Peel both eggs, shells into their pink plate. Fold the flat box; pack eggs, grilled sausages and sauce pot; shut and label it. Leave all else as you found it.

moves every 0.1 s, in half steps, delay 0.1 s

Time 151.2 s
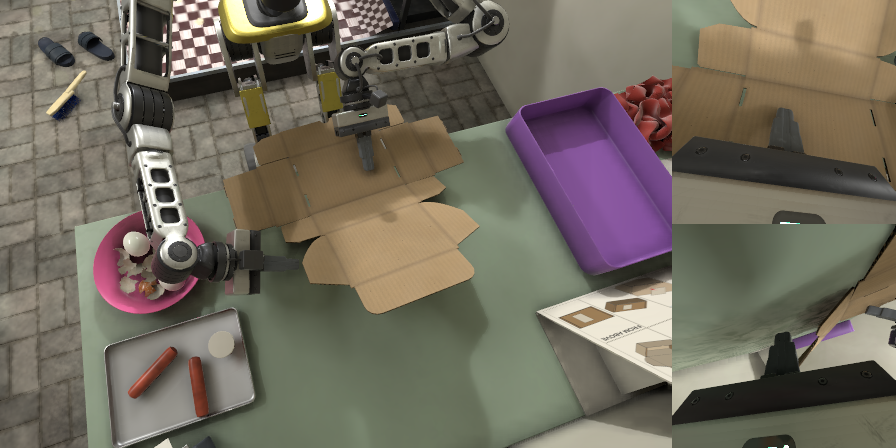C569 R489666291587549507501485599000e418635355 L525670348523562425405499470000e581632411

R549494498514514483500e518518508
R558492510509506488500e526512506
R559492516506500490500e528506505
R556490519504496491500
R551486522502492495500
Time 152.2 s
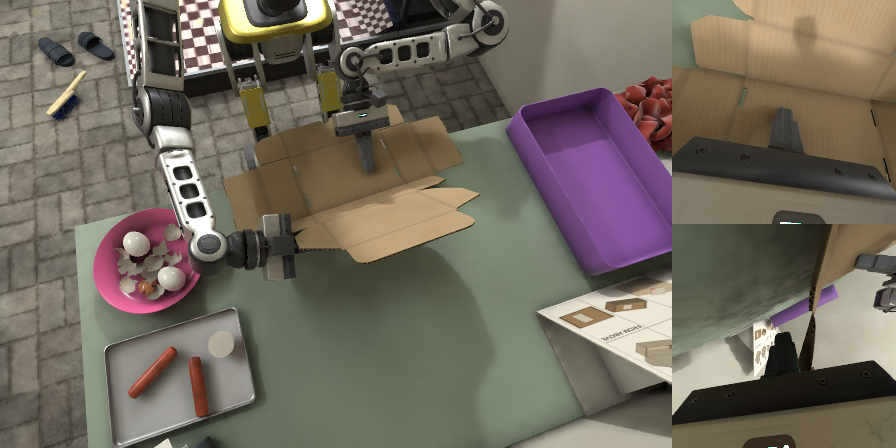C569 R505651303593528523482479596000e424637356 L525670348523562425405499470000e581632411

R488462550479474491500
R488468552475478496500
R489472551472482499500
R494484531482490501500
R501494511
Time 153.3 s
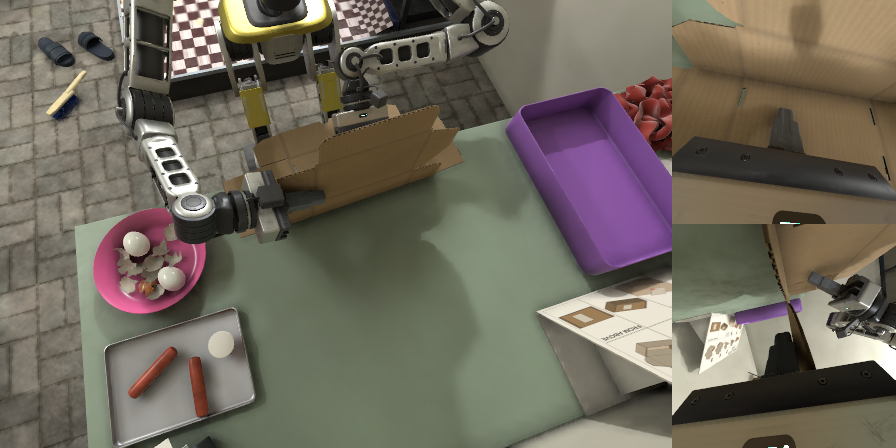C569 R499642321588534534464500593000e410644361 L525670348523562425405499470000e581632411

R476510552
R478512548
R482514542
R485518535
R488520532
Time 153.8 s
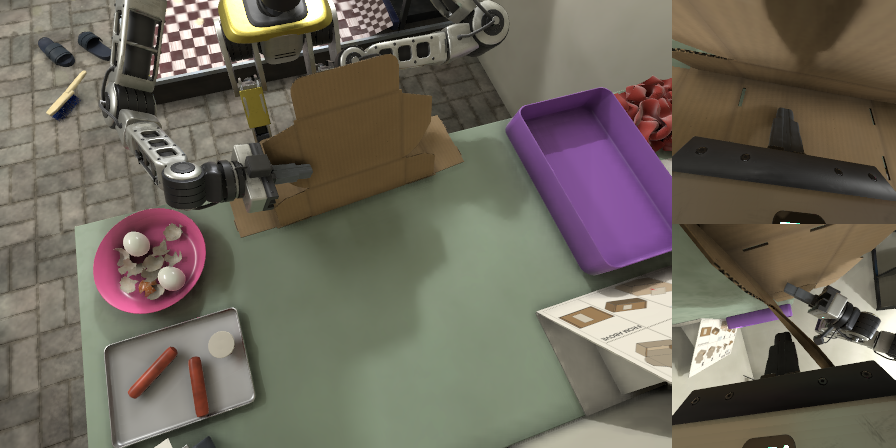C569 R493644333588534534464500593000e401648367 L525670348523562425405499470000e581632411

R488518527
R493512517
R498502501
R507486471
R515474444
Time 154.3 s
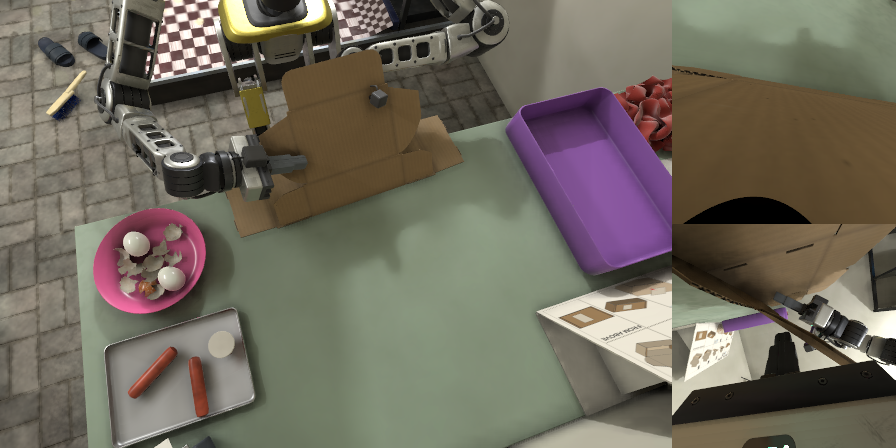C569 R491647338588534534464500593000e398650370 L525670348523562425405499470000e581632411

R521476429
R524484428
R526494427502500499500
R525502425505502497500
R523514426511508496500
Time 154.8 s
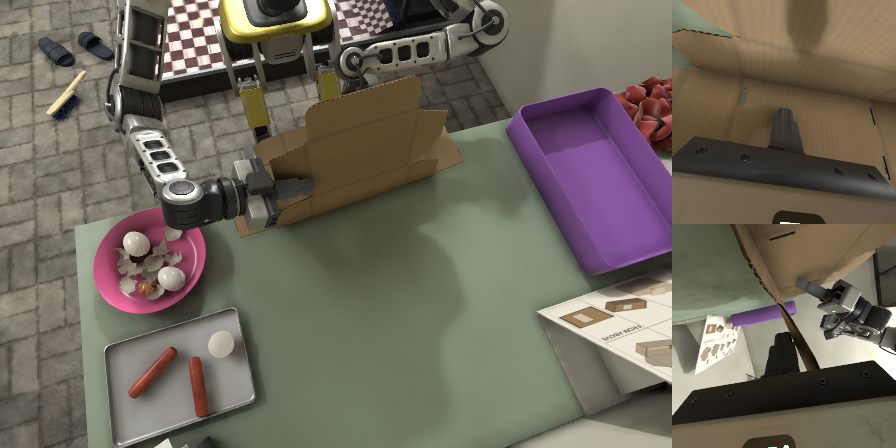C569 R496642320588533535463499593000e413641359 L525670348523562425405499470000e581632411

R521526427520514498500
R525538434526520502500
R528542443527524503500
R521530463518518504500
hold
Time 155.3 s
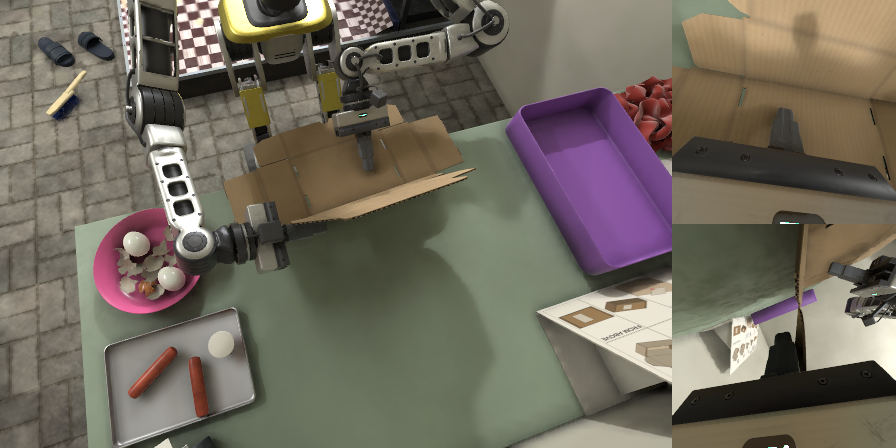C569 R502650304592526528477481595000e425635355 L525670348523562425405499470000e581632411

hold
hold
hold
hold
R501504497
R503504496
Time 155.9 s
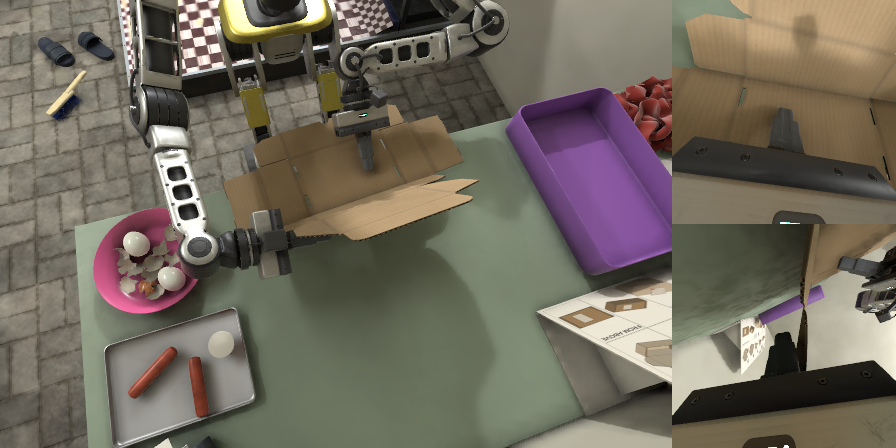C569 R503650303593526526478480596000e425635355 L525670348523562425405499470000e581632411

hold
hold
hold
R481512483486500512500
R462524468470500525500
R451530465464498531500
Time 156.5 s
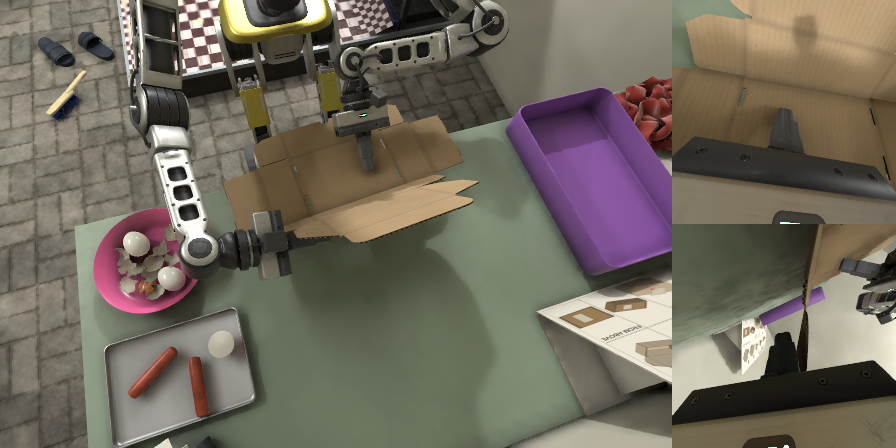C569 R500652300591533524479485597000e423633354 L525670348523562425405499470000e581632411

R455534477468494529500
R463542500479488528500
R470548521487482526500
R474552532491478525500
R479550532493480524500
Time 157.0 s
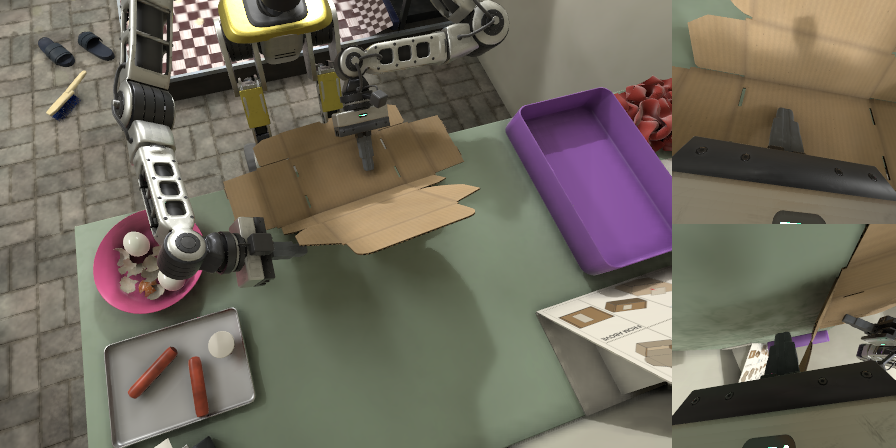C569 R490662300577560523471501596000e419632353 L525670348523562425405499470000e581632411

R486532521497488515500
hold
hold
hold
hold
hold
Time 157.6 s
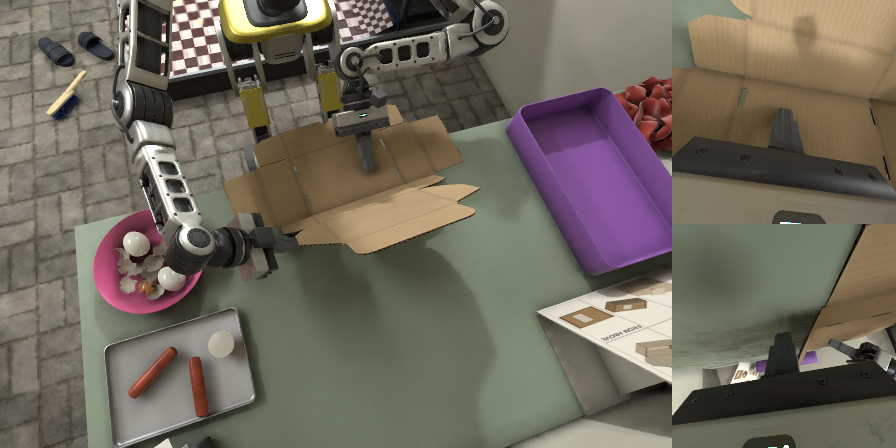C569 R488667304569567527464500593000e418633354 L525670348523562425405499470000e581632411

R498496517
R495490537e455522513
R494486547500498500500e448522517
R498490551e455520518
R501494552
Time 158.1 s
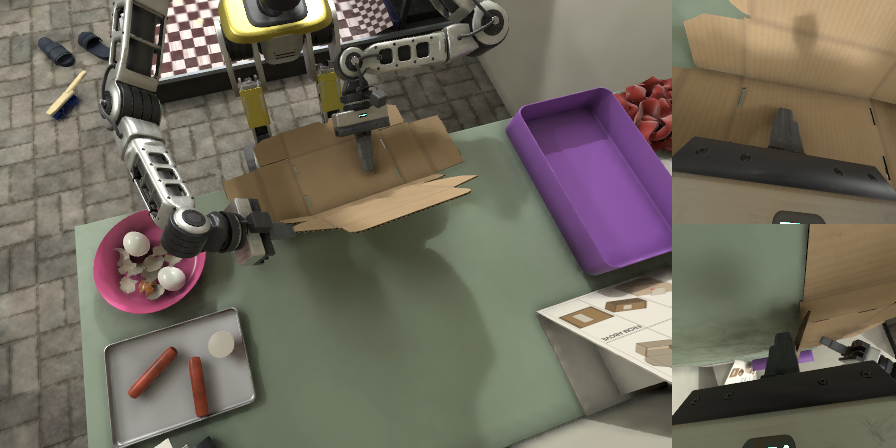C569 R486663312569567527464501593000e409636357 L525670348523562425405500470000e581632411

R505496554500502500500
R514498551495510498500
R519496542486518496500
R524496532469512494500
R532494521453502494500
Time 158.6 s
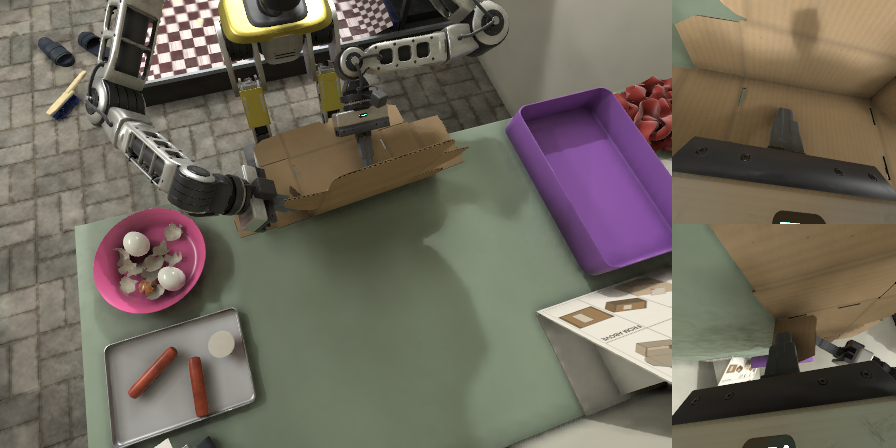C569 R488662323572568515472508596000e400641362 L525670348523562425405499470000e581632411

R534496511442492498500
R532498505436486501500
R532500501437482505500
R530504497439478509500
R531508490440478515500
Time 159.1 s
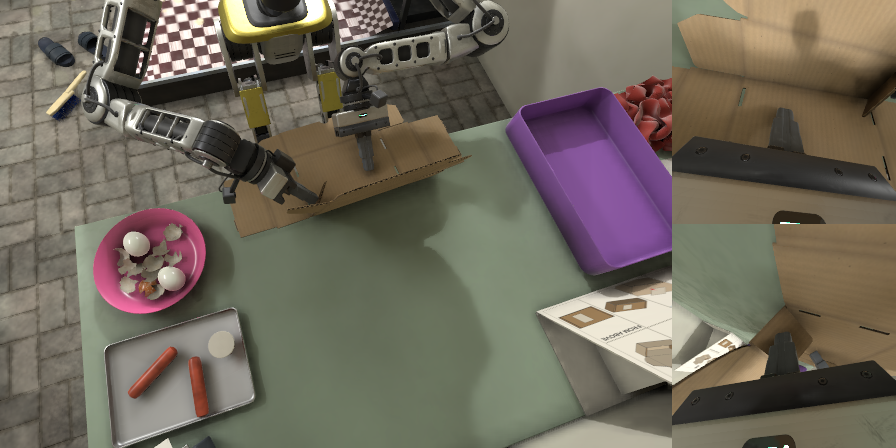C569 R496661325572568485463556574000e396644366 L525670348523562425405499470000e581632411

R534512486442478518500 L502524504510498501500
R535518481447482520500 L502524504518492504500
R527520483456488520500 L504524503527486508500e489496483
R493492499474496512500 L502526504531490511500e492492486
R458458523491498505500 L502526504532496512500
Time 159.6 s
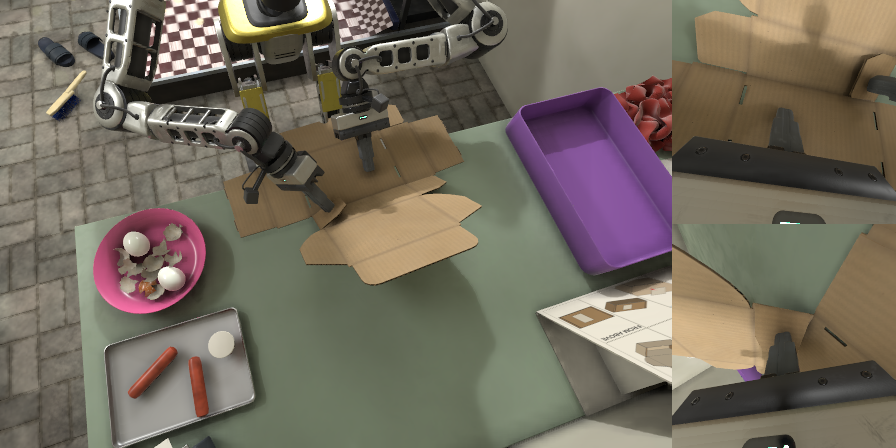C569 R504664322564567463442574535000e402645364 L525670348525570433407499464000e580631409

R444448544496490514500 L501526506532498512500
R450456559495480528500e468452483 L501526506532500512500
R460466568491472542500e492448473 L501526506533500510500
R465476574488466550500e513450466 L501526506533500510500
R467480577488462552500 L501526506531500511500
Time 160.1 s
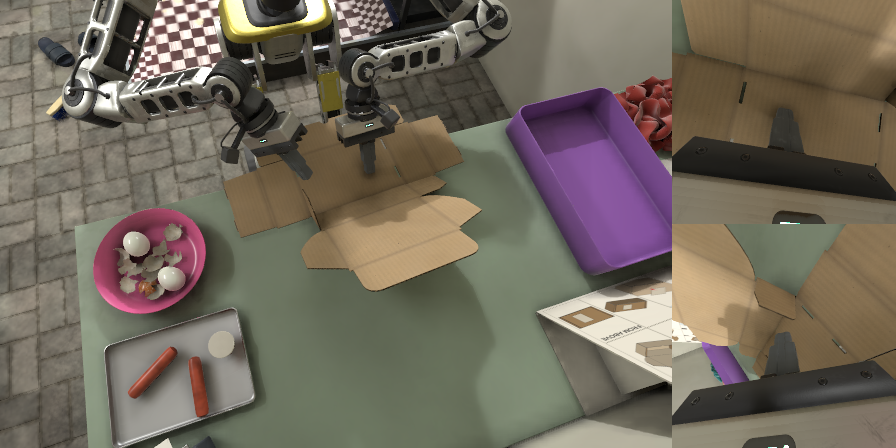C569 R491652338551580468420558515000e395633359 L526671348518587454407500463000e580628407

R467480577489462554500 L501526506531500511500
R471486580492458552500 L501528506531500511500
R477498583495454549500e547454470 L501528506531500511500
R485512586501450543500e545448473 L501528506531500511500
R491524587508446539500e545450478 L501528506528500510500
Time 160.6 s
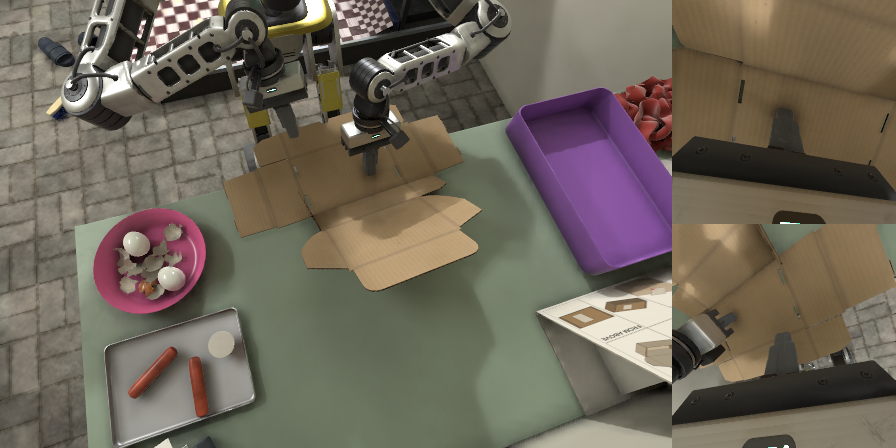C569 R484649357526593474404522480000e404624353 L526671347510596473407499463000e578627405

R493530591511444537500e550450479 L501526506519500506500
R491528584512448534500e559462486
R495516553507468521500e542478493
hold
R500502500501498502500
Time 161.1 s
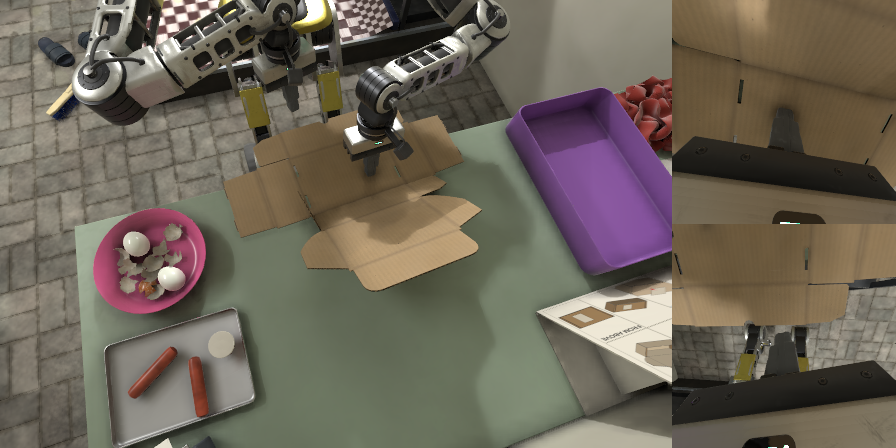C569 R483655376508599488417500445000e416613348 L526672347506598482407499463000e577626403

hold
R503506501
R502532512503504501500
R504562525505506502500
R505578529
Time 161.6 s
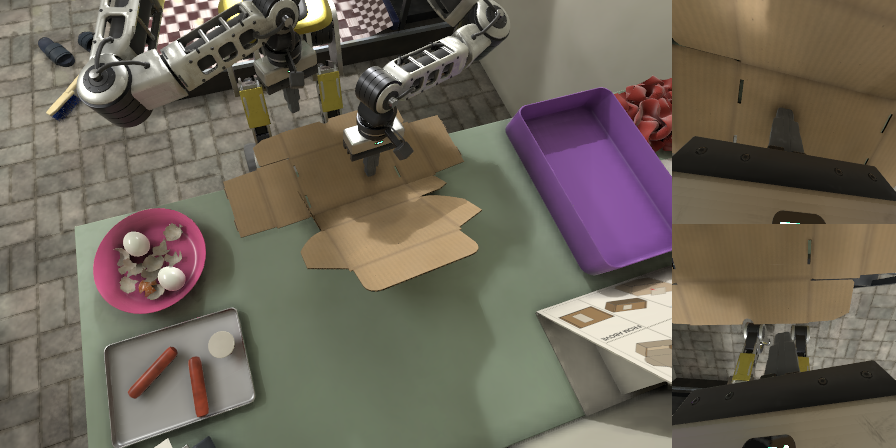C569 R483662379507599489416500446000e418617349 L526672347506598482407499463000e577626403

R504580525499504498500
R505580513489504492500
R509578500479502486500
R513556482469500481500
R515532469462500475500
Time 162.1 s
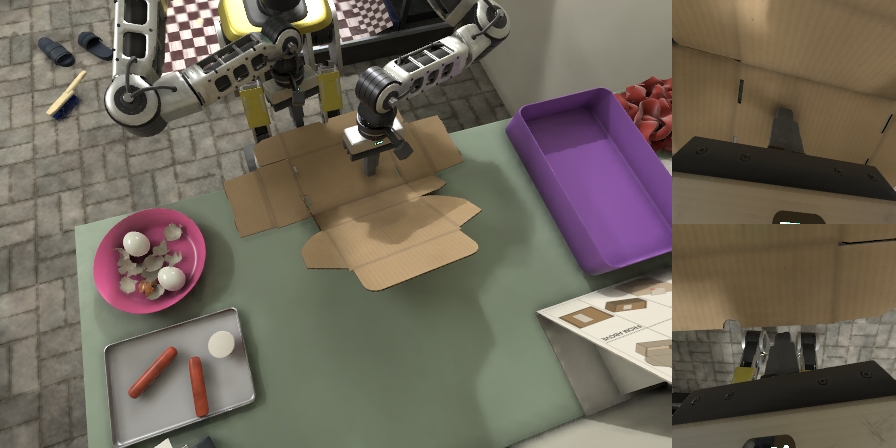C569 R485681381515596476415500448000e419629352 L526672347506598482407499463000e577626403

R516514462458500473500e497508504
R515504465459500475500
R510478476475500484500
R504456491493500495500
R504444498504500503500
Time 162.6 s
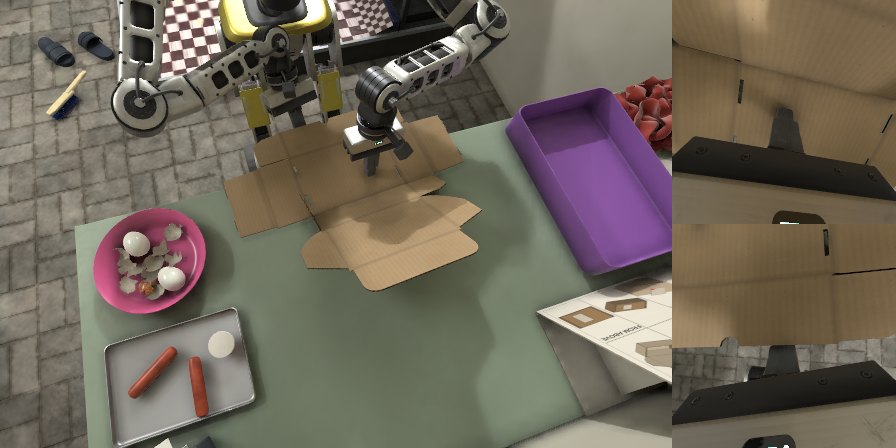C569 R488679375529583452414500448000e419629352 L526672347506598482407499463000e577626403

R504444500508500507500
R509446495512498509500e508464486
R511448487515496510500e501456486
R514452476516492509500
R514458467515486510500
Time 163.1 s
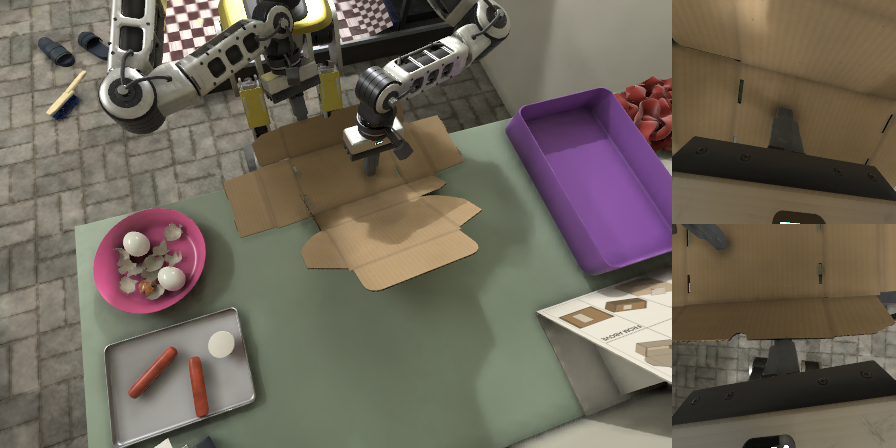C569 R489665373524590462416500446000e419620349 L526672347507598482407499463000e577626403

R513466457511482508500
R509476450507480505500
R504486445504482503500
R503494446503482501500
R503502451501484502500 L503526510504502500500
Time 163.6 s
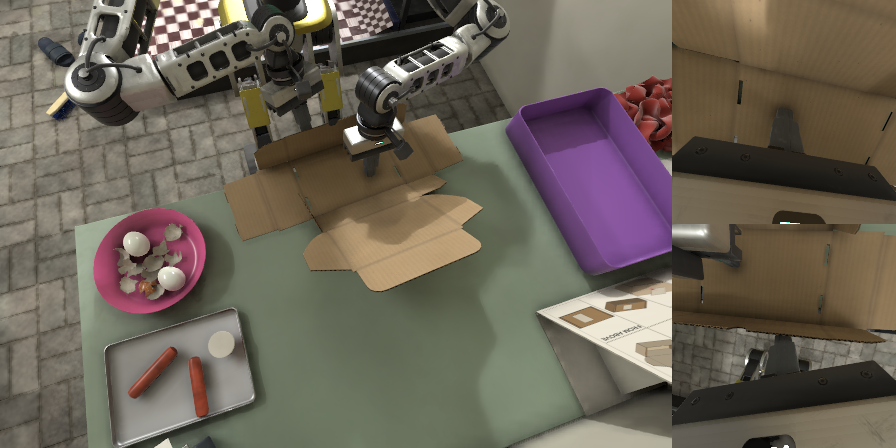C569 R491660362526593473427501432000e411615349 L526672347506598482407499463000e577626403

R500510454498486501500
R500516459498488501500
R499516469500492500500
R498502508501508502500
R496488550498524501500
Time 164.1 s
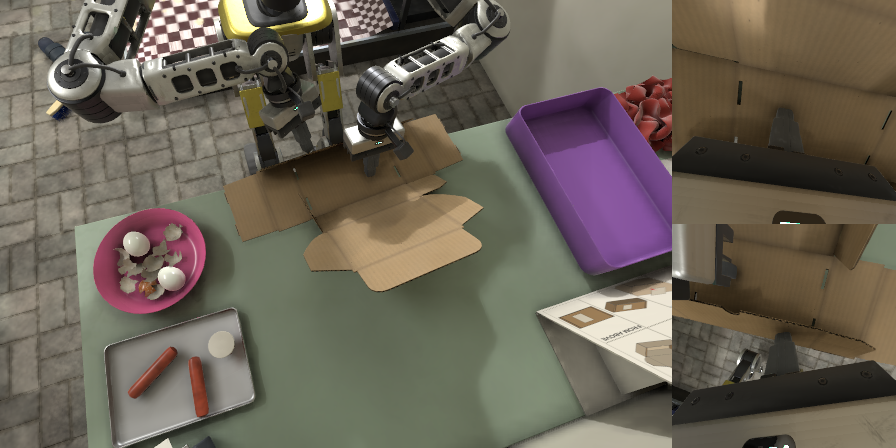C569 R491662356527593475431500427000e407615350 L526672347506598481407498463000e577626403

R497494574497530499500e553502492
R492510573498530496500
R472528549503528501500
R451538520510526506500
R435540490517524511500
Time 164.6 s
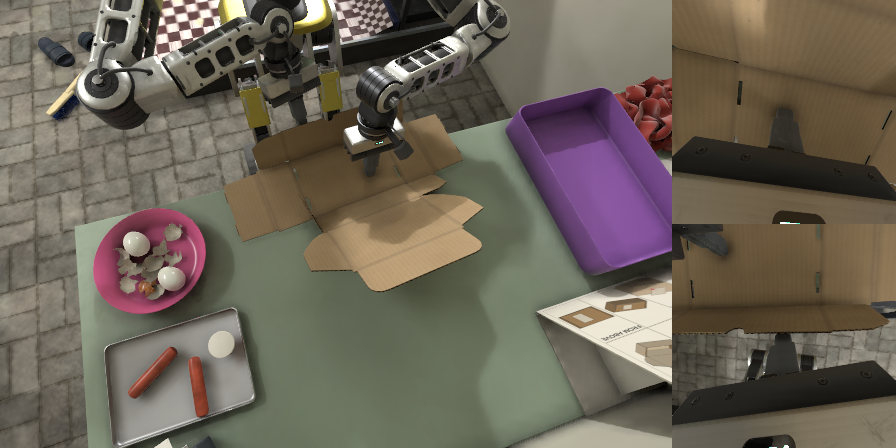C569 R485665370519593469415500448000e413619349 L526672347506598481407498463000e577626403

R428536473522522511500
R424532466522522511500
R429528470520520512500
R455518481513512507500
R485506493
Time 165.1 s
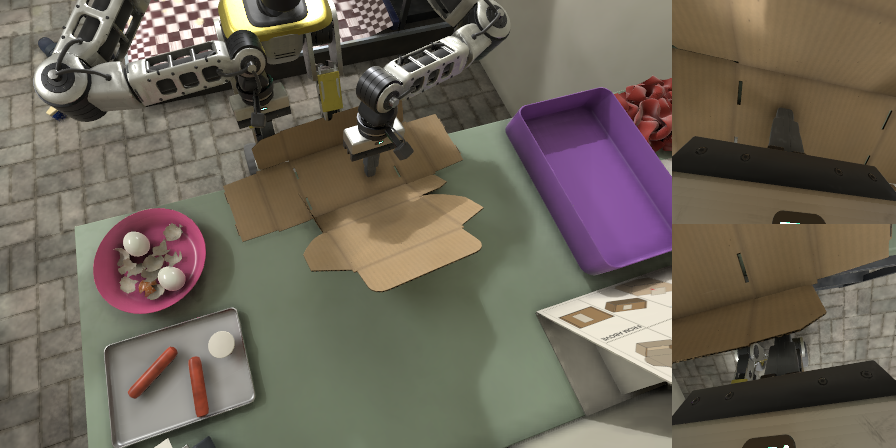C569 R468673364507598483407500463000e396620354 L526672347506598481407498463000e577626403

R499500498501500502500
hold
hold
R505492479
R508484461497498499500e495480496
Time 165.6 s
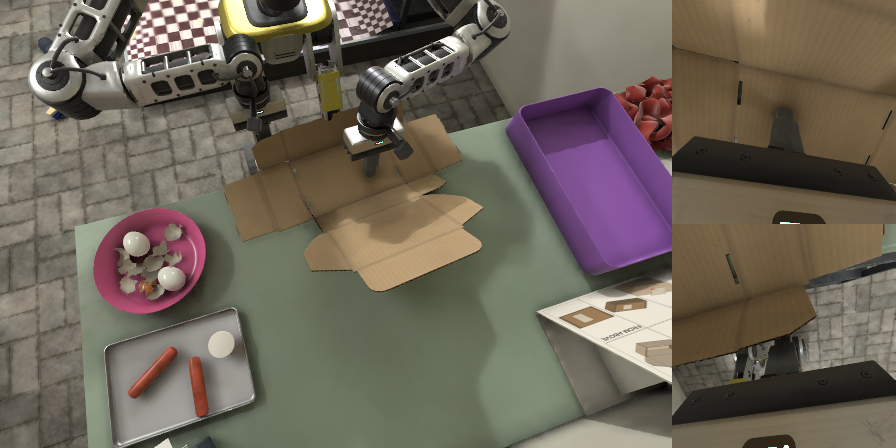C569 R468672363506599484407500463000e394620355 L526672347506598481407498463000e577626403

R511480453495498498500
R510480456495498498500
R515480457497498499500
R522480461
R529480466
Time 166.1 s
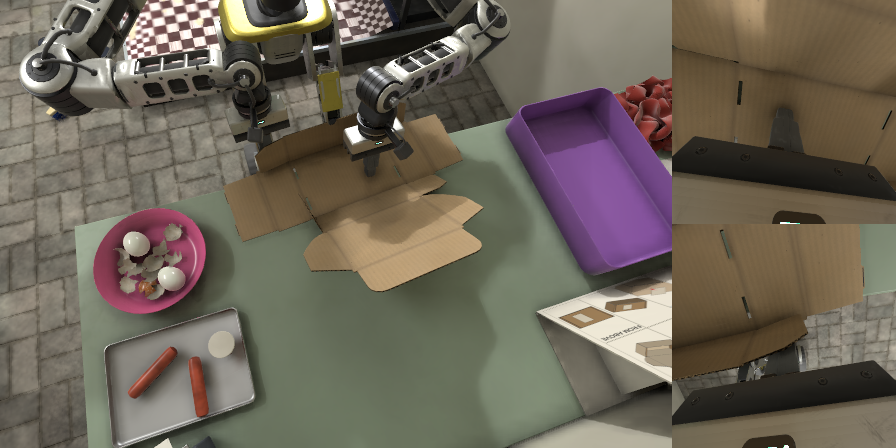C569 R471667351507598481408500462000e395615353 L526672347506598481407498463000e577626403

R537482473
R543482483
R547484495
R546488509
R544494522
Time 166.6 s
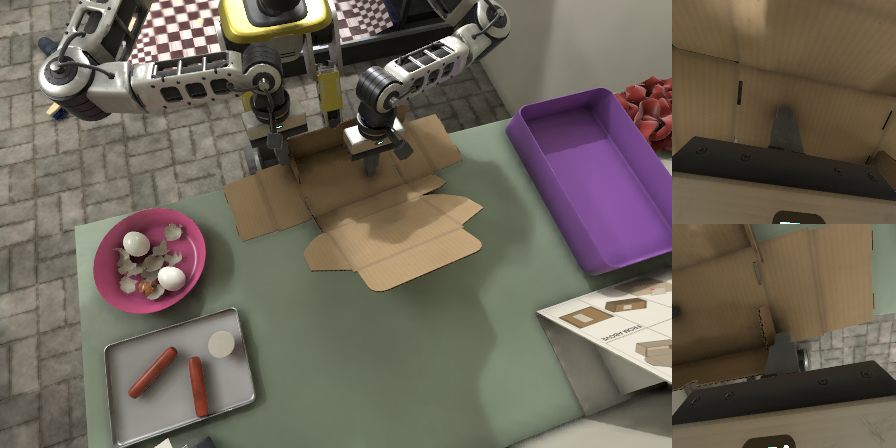C569 R481662348507598481408500462000e406614350 L526672347506598482407499463000e577626404

R541502533
R532510537
R522518540
R514520534e520504498
R497502499e493496499
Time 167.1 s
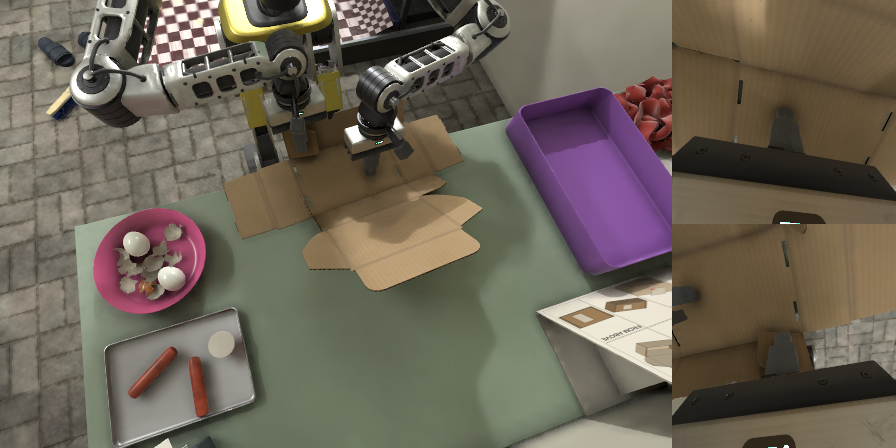C569 R488664357507598481408500462000e414616349 L526672347506598482407499463000e577626404

R478478464e466484500
R459464459e449474503
R449462478e439476506
R452454499500498500500
R459448513
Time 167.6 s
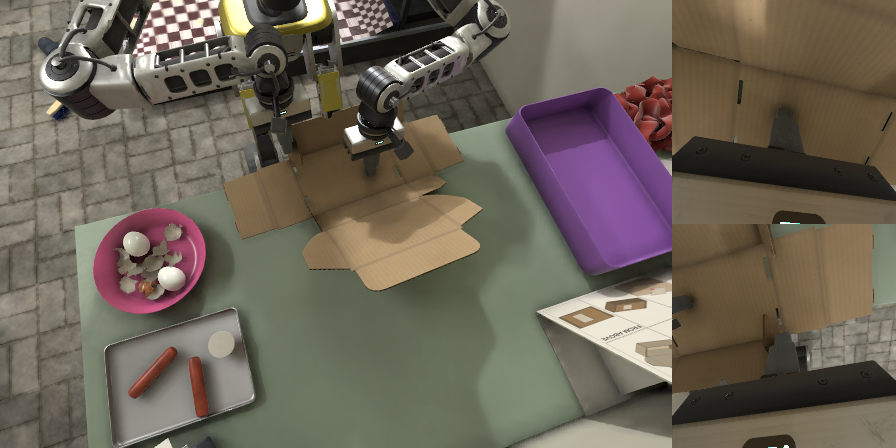C569 R478656352508598481408500461000e403610350 L526672347506598482407499463000e577626403

R465444519
R468448520
R480468513
hold
hold
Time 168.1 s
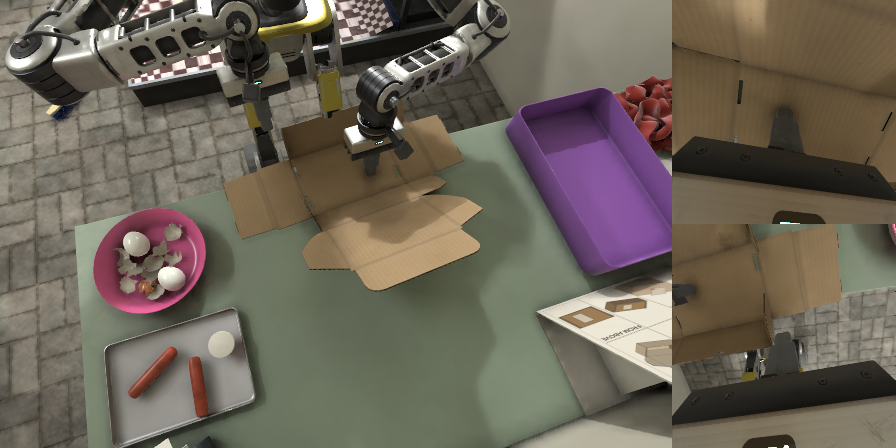C569 R472645356508598481408500461000e398605351 L526672347506598482407499463000e577626403

hold
R508504486520518491540
R514506472540536485540
R519506464549544480540
R522504465549544480540
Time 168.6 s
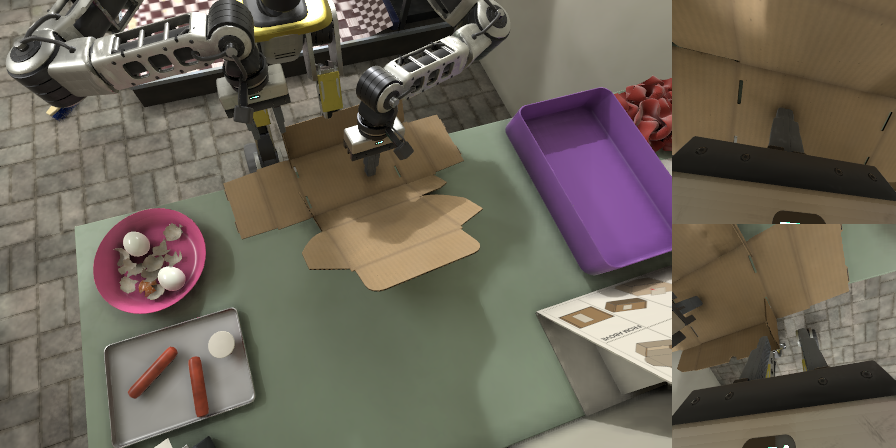C569 R474646352515599501403515483055e396609352 L526672347506598482407499463000e577626403

R522502465549544480540
R522502465549544480529
R522502465549542480500
R523500462549542480500
R523500462549544480500
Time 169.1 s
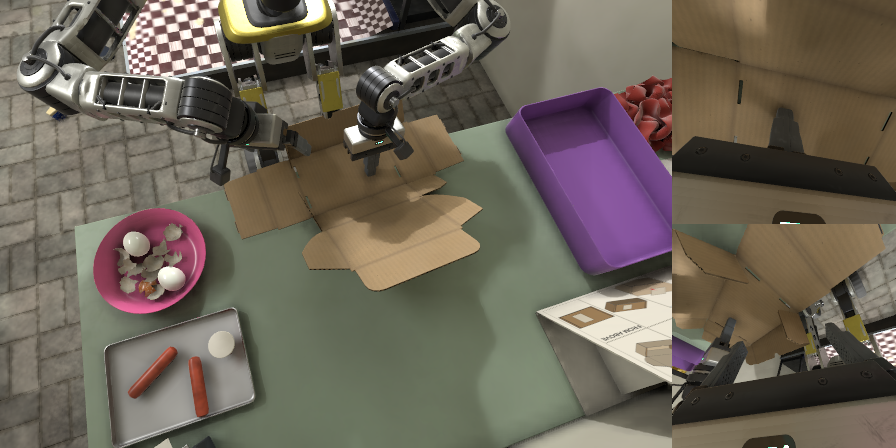C569 R480646343540586533410530532110e394616354 L526672347506598482407499463000e577626403

R523500462549544480500
R524500460548544479500
R524498457548542479500e498524508
R523498455549542480500
R523498455549544480500
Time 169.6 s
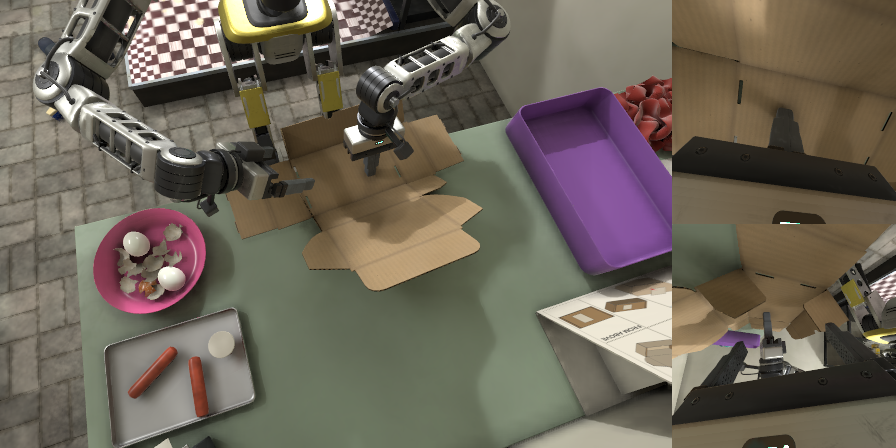C569 R485645332570557543437520575110e394623356 L526672347506598482407499463000e577626403

R523498455549544480500
R522498454549542480500
R522498452549542480500
R522500454545540482500
R529512477528520489500
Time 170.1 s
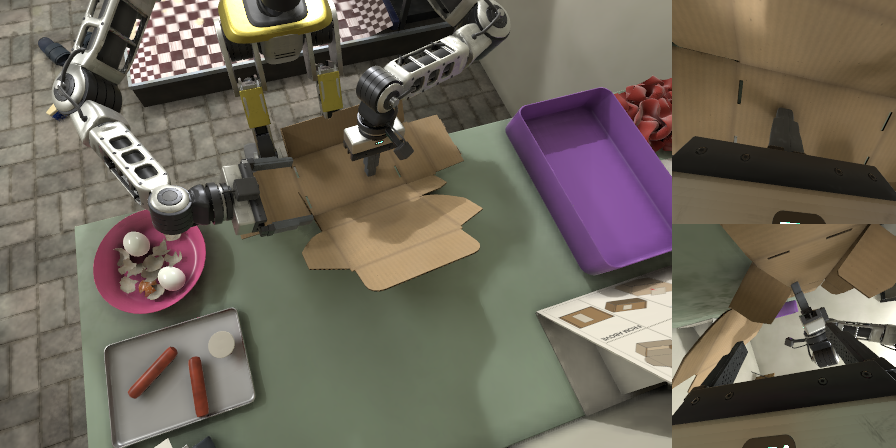C569 R491645320592526530472490595110e394632359 L526672347506598482407499463000e577626403

R537524505511498494500
R538528523503488496500
R526526531502488499500
R506516540504492498500
R490506549505498497500
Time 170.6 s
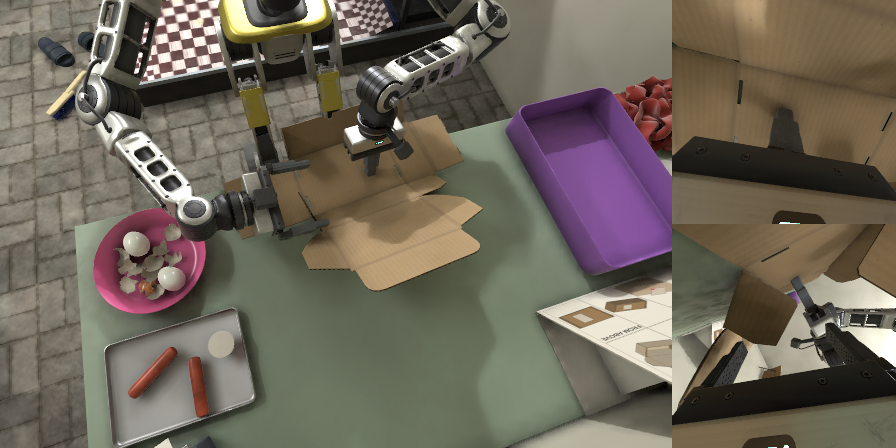C569 R498650326591520536466485593110e399637360 L526672347506598482407499463000e577626403

R479504550505502497500
R478504551506500499500e448502526
R477510554505500502500
R477514554505502502500
R479512550
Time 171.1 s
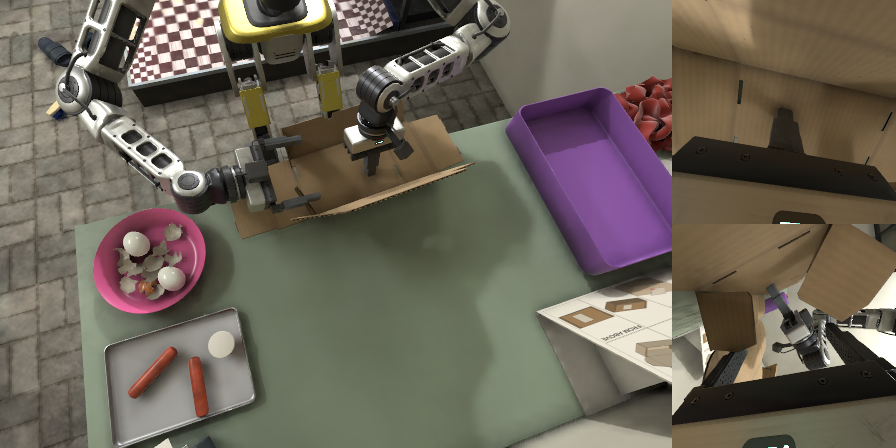C569 R492650340592517535468483593110e386638367 L526672347506598482407499463000e577626403

R485508543504500500500
R490508528499500494500
R494512515492502489500
R498512501487504484500
R502512492487504484500
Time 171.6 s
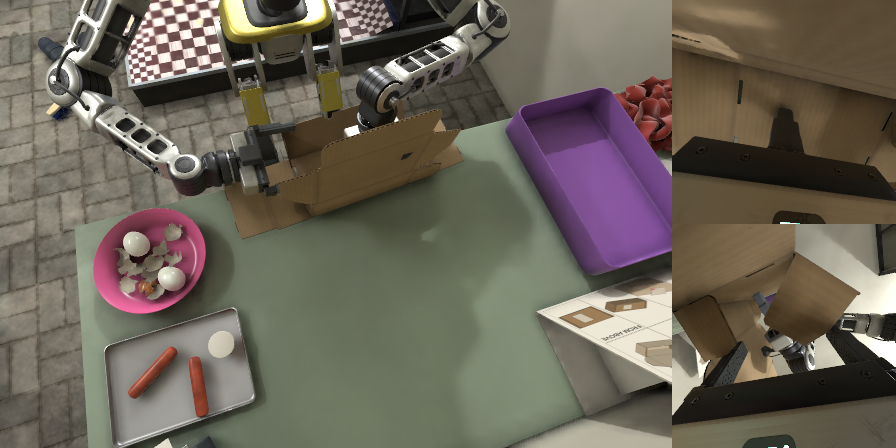C569 R489652347594513533469488594110e381640372 L526672347506598482407499463000e577626403

R508512482489506488500
R512516473489508492500
R512520468491510496500
R512524468494510501500
hold
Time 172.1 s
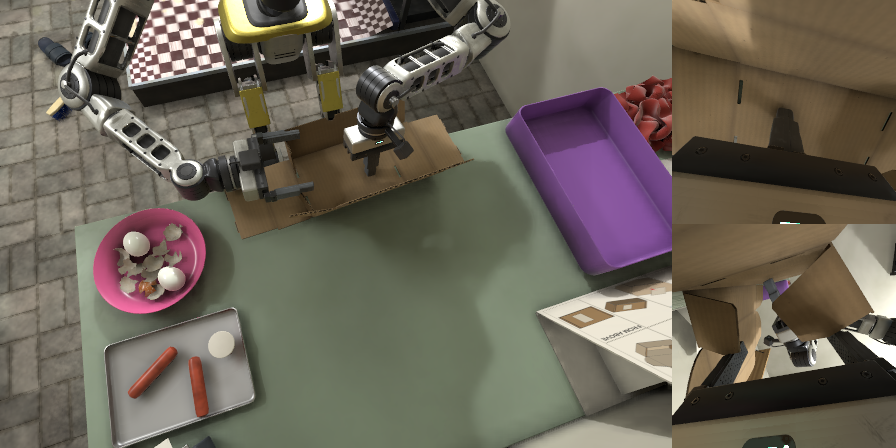C569 R491651342596505526474499597109e383644374 L526672347506598481407499463000e577626404

hold
R503526496502502504500
hold
hold
R505528497505502504460
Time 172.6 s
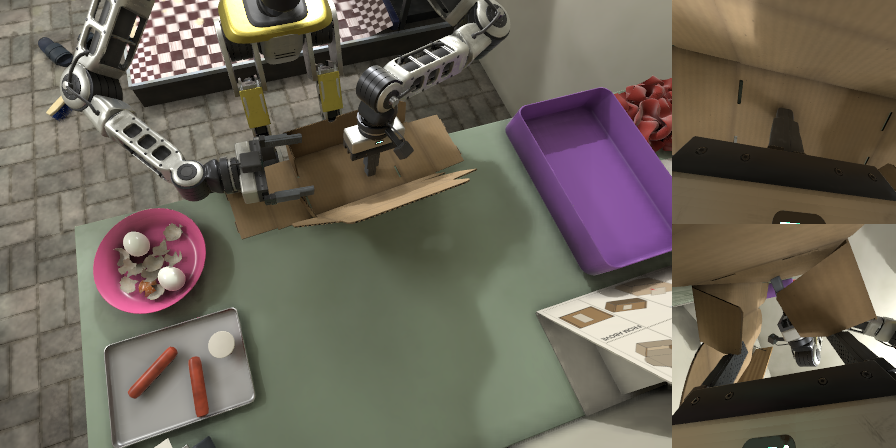C569 R492651340597505523476501597109e384645374 L526672347506598481407499463000e577626404

R509530495506504503460
R511532494509506504460
R511524494512506505462
R510524492510508506500
R507522492505506504500
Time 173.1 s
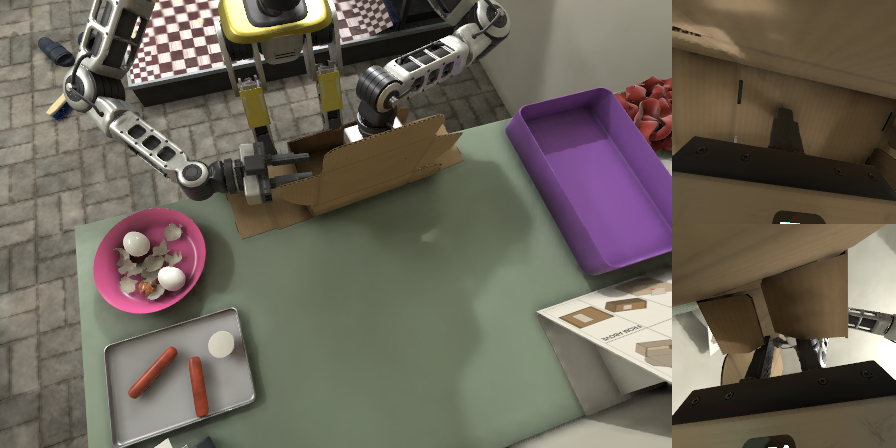C569 R494654340598505520481495598031e384646374 L526672347506598481407499463000e577626404

R505522493502504504500
hold
hold
R504522495507502505500
R503522496512502509500 L501520506
R504522498511502508500 L501486506
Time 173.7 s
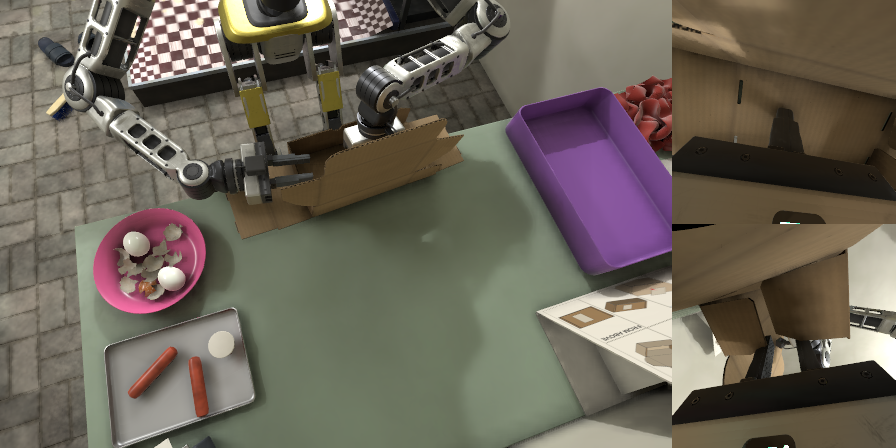C569 R494654340598506518482490598029e384645374 L526672347506598481407499463000e577626403

R502520499 L504448507504502500500
L516420509497512499500
L537424521490526499500e545456532
R501520497 L554438532486540499500
L565450540483548498500
